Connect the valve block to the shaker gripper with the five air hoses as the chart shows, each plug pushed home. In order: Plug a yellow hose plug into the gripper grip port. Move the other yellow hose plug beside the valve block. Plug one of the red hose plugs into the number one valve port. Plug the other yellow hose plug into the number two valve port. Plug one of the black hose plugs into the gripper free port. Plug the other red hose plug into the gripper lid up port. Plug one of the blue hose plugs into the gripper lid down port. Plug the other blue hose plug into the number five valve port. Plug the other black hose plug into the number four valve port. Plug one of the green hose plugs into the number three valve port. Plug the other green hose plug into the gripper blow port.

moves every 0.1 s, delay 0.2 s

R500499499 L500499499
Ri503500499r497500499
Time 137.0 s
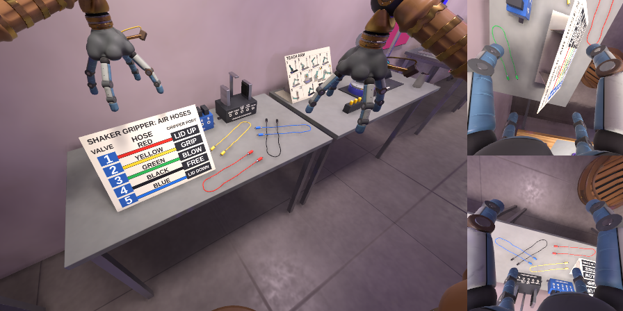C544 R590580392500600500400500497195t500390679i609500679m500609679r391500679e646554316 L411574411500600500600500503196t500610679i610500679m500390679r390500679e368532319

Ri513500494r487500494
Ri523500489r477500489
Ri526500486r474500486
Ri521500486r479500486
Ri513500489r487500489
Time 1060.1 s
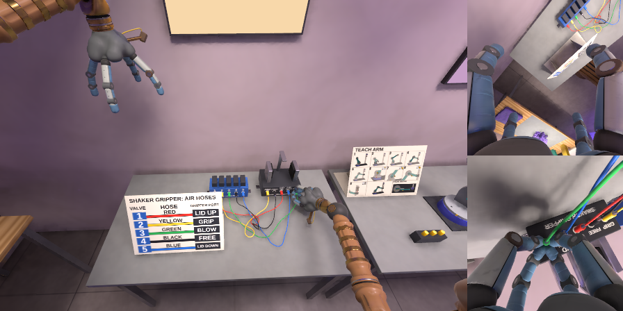C544 R592728416470555578452421537004t500484677i518503678m504507672r494497671e601670259 L411574411500600500600500503196t500610679i610500679m500390679r390500679e368532319

Rt499522486
Rt499522486
Rt499522486
Rt499522485
Rt499522485
Rt499522486i469488478
R500500502501501500500t499522486
Rt499522486
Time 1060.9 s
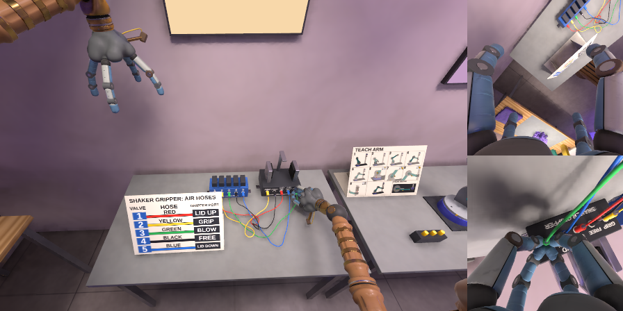C544 R592728416470554579452420536004t500484677i518503678m504507672r494497671e599671259 L411575411500600500600500503196t500610679i610500679m500390679r390500679e368532320

R500500502502501500500t499522486
Rt499522486
R499500503502501500500t499522485
R499501503t499522486
R499501503502500500500t499522486
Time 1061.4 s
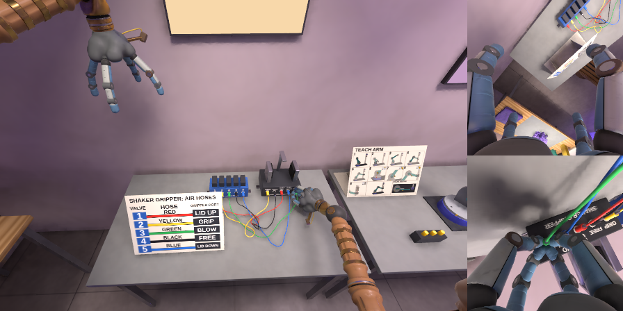C544 R592728417471552580453419535004t500484677i518503678m504507672r494497671e598671258 L411574411500600500600500503196t500610679i610500679m500390679r390500679e368532320

Rt499522486
Rt499522486
R499500501t499522486
Rt499522486
Rt499522486i469487478
Rt499522486
Rt499522486
R500500500t499522486
R500500499t499522486
R500500498t499522486
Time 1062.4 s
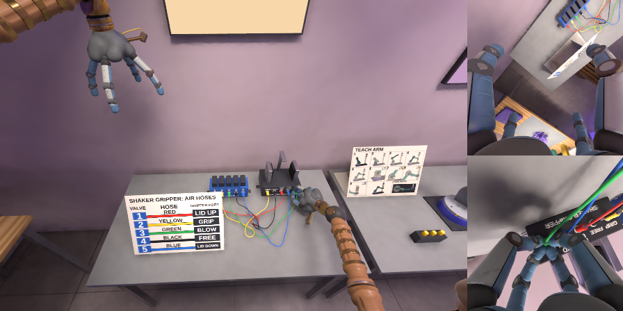C544 R592728417471551581453419534004t500484677i518503678m504507672r494497672e598671258 L411574411500600500600500503196t500610679i610500679m500390679r390500679e368532320

R499500497t499522485
R499499497t499522485
R499499497t499522485
Rt499522485
Rt499522485
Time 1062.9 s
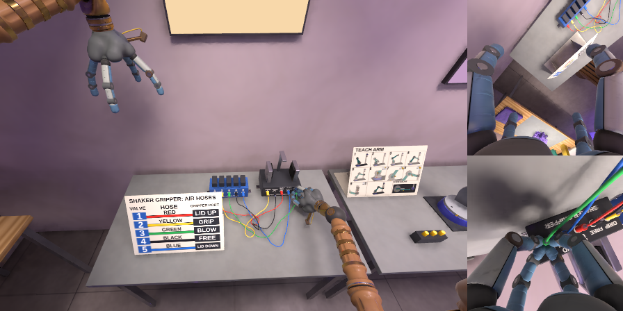C544 R592728416471550581453419534004t500484677i518503678m503507672r494497672e597672257 L411575410500600500600500503196t500610679i610500679m500390679r390500679e368532319

Rt499522485
Rt499522485
Rt499522485
Rt499522485
Rt499522485
Rt499522485i469486477
Rt499522485
Rt499520487i470491479m497481486r518503486
Rt499509495i486496493m498491495r508501495
R499499496t500499500i500499500m500501500r499500500
R500498495t500499500i501499500
R500497494
R501495494t500501499m500500499r500500499
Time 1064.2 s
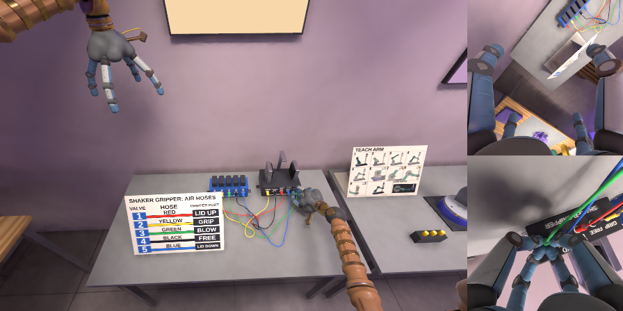C544 R592728416471550582453419534006t500482678i519504678m504507672r493496672e597672257 L411575410500600500600500503196t500610679i610500679m500390679r390500679e368532319

R502495494i499499499
R501496494
R501496494
R501495495i499499499m499501500r499501500
R502495495t500499500i500498500m498506504r493502504
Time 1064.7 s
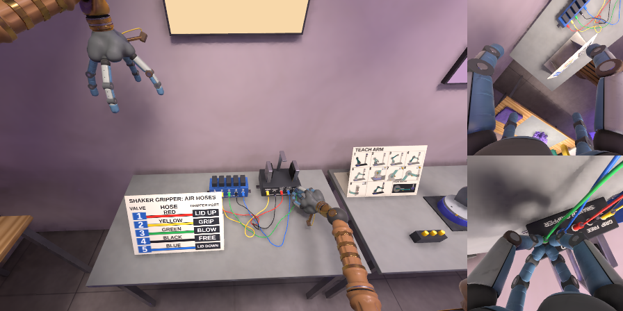C544 R592727414471551581453419534008t500481678i520503678m504509672r492496672e595673255 L411574410500600500600500503196t500610679i610500679m500390679r390500679e368532319

R502496495t500498501i501498501m497509505r491503505
R502495496m498509505r491502505e497501500
R502494496m498506503r493502503
R501495495t500499501i500499500m499504502r496501502
R502495495i500499500r497501502
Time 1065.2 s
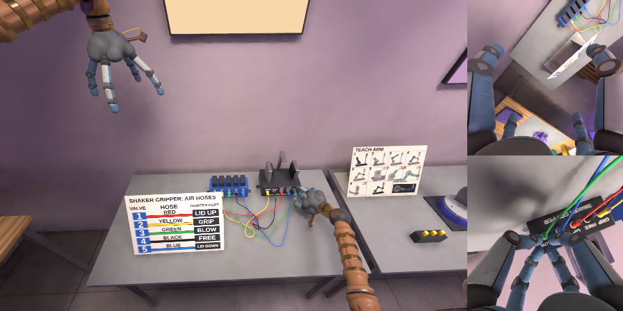C544 R593724412471550581453419534018t500480678i521501679m501517676r484499676e593673253 L411575410500600500600500503196t500610679i610500679m500390679r390500679e368532319

R502495496
R502495496m500501501
R502495495
R502495495
R502495495
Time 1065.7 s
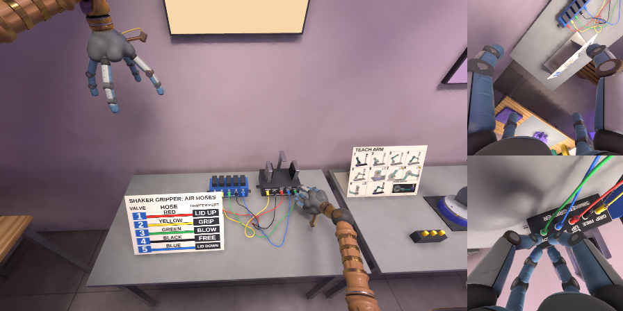C544 R594722410471551581453419534023t500479679i521500679m500521678r479500679e591674251 L411574410500600500600500503196t500610679i610500679m500390679r390500679e368532319

R502495495
R501495495
R502495496
R502495496
R502495496
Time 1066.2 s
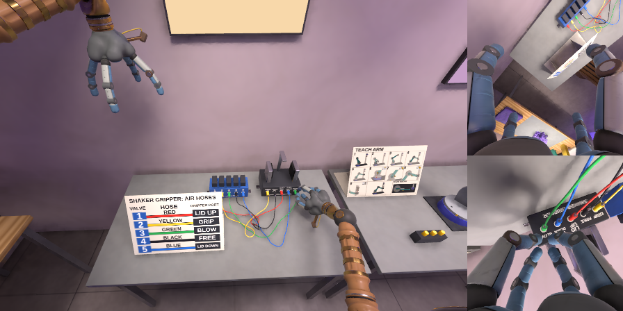C544 R595719408471551581453419534023t500479679i521500679m500521679r479500679e590675249 L411574410500600500600500503196t500610679i610500679m500390679r390500679e368532319

R502495495
R501495495
R501495496
R502495496
R502495495
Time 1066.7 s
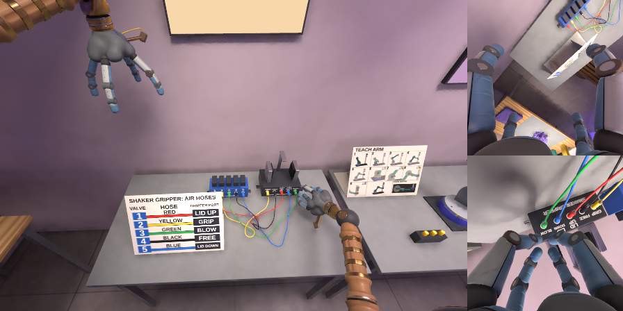C544 R596717406471551581453419534023t500479679i521500679m500521679r479500679e589675248 L411574410500600500600500503196t500610679i610500679m500390679r390500679e368532319

R501496496
hold
R500499498
hold
hold
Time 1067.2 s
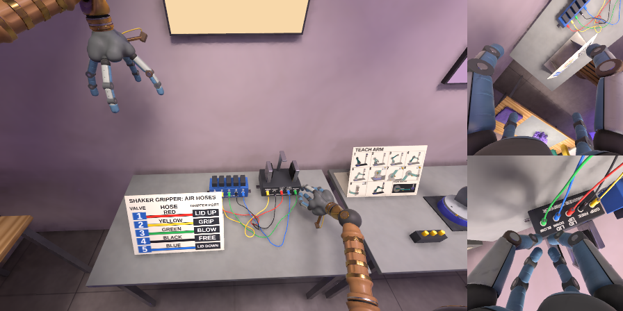C544 R597715405471551581453419534023t500479679i521500679m500521679r479500679e589675247 L411574411500600500600500503196t500610679i610500679m500390679r390500679e368532319

R501495494499500499500t500495500i505500500m500505500r496500500
R502489488497499498500t500490500i510500500m500510500r490500500e499500497
R505482483496497497500t500485500i515500500m500515500r485500500
R506478480495496495500t500484500i518500500m500517500r482500500
R505476479494496495500t500483500i519500500m500518500r481500500
R503474480494496495500t500483500i519500500m500519500r481500500
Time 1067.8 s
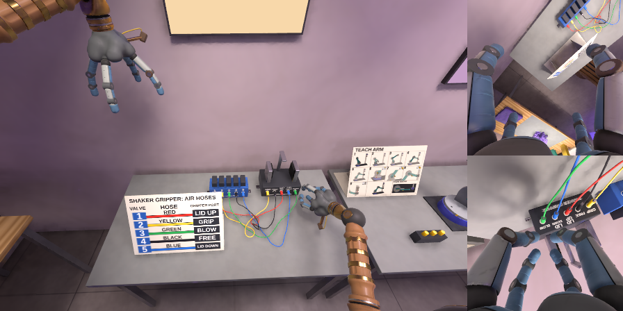C544 R598710400471555578449422536047t500466679i532500679m500533679r467500679e590675244 L411575410500600500600500503196t500610679i610500679m500390679r390500679e368532319

R500473482494496495500t500483500i518500500m500519500r482500500
R497473484495495495500t500483500i518500500m500519500r482500500e516495501
R495473487495494495500t500484500i517500500m500517500r483500500
R494473488495494495500
R493472489496494495500
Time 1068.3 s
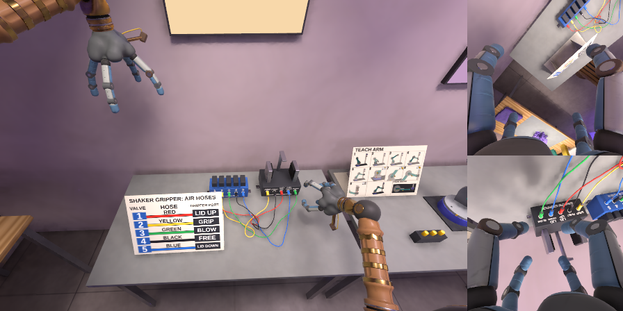C544 R598697391472565571439431540098t500441679i558500679m500558679r442500679e596673241 L411575411500600500600500503196t500610679i610500679m500390679r390500679e368532319

R494472488496494495500
R495471488496494494500
R495470489497494494500
R494471490497494495500e525487514
R494471491496494495500
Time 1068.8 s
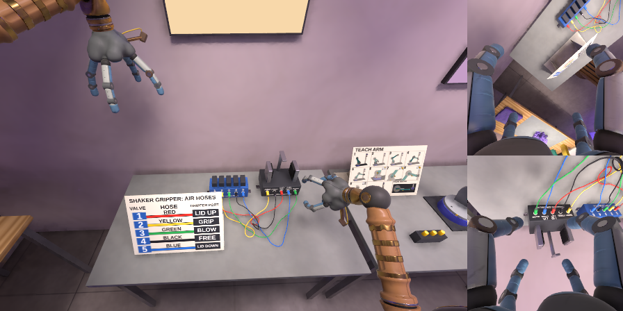C544 R595682385473574562428442538119t500431679i569500679m500569679r431500679e610667243 L411574411500600500600500503196t500610679i610500679m500390679r390500679e368532319

R492470492496494495500
R492470493496495495500
R493475494497496496500
R495482495498497497500e514488515
R498490497499498499500
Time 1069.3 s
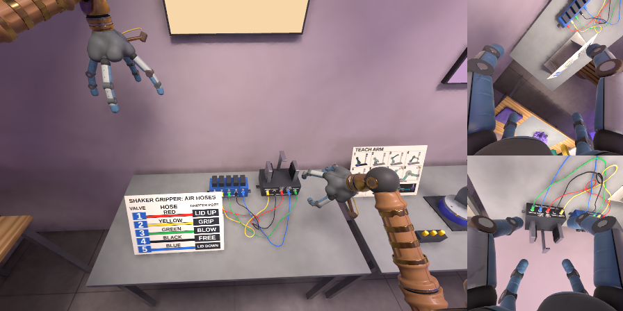C544 R591665380476582552418454534119t500431679i569500679m500569679r431500679e627657253 L411574411500600500600500503196t500610679i610500679m500390679r390500679e368532319

hold
R500499499
hold
hold
hold
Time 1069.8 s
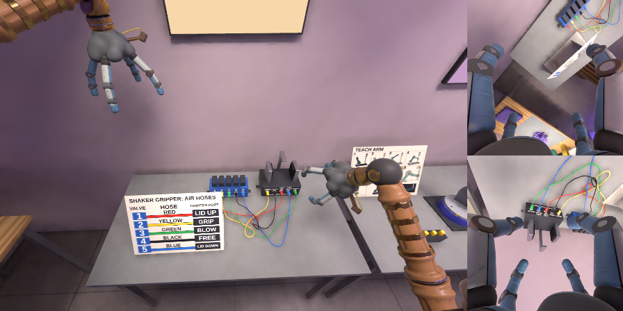C544 R590661379476583551417456533119t500431679i569500679m500569679r431500679e628655255 L411574410500600500600500503196t500610679i610500679m500390679r390500679e368532319

hold
hold
hold
hold
hold
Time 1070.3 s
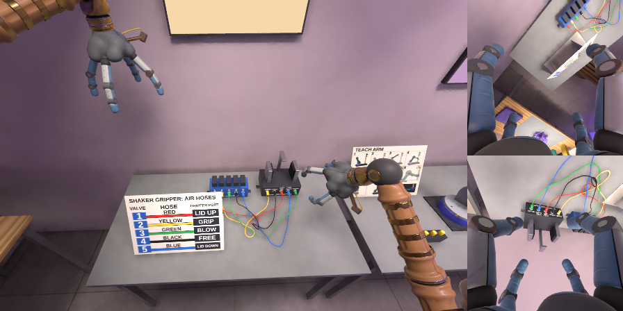C544 R590661379476583551417455533119t500431679i569500679m500569679r431500679e628655255 L411574410500600500600500503196t500610679i610500679m500390679r390500679e368532319

hold
hold
hold
hold
hold
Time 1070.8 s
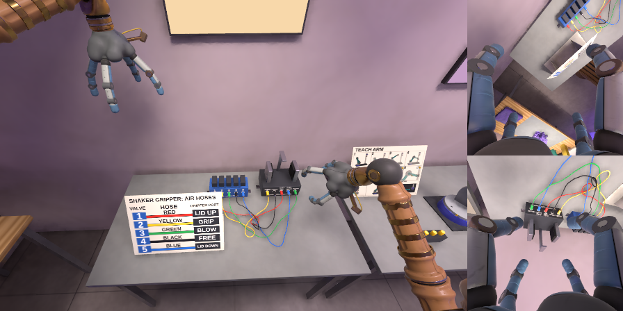C544 R590661379476583551417455533119t500431679i569500679m500569679r431500679e628655255 L411574410500600500600500503196t500610679i610500679m500390679r390500679e368532319

done
